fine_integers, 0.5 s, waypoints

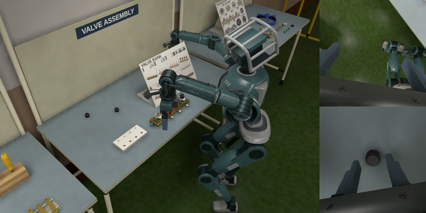R 478 -594 859, 0 1 -100, 67 -74 -1, 44. L 395 427 1188, 0 0 -100, 0 -100 0, 110. Base. Camera 280 1315 2039, 12 -74 -66, -99 -16 0
47813,-59378,85929,-29255,-11242,15,4432,39470,42710,118830,-31414,-14,-9,11000,0,0,0

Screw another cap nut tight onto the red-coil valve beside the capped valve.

47837,-59422,83963,-29270,-11225,-16,2008,39476,42692,118864,-31415,-10,-9,11000,8,1,-3
